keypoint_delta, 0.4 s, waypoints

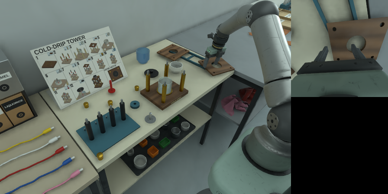R 405 648 1042, -8 99 8, 90 4 44, 77. Base. Camera 690, 0 66 75, 100 -1 0

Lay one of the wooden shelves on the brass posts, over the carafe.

R497521501500501500500501500
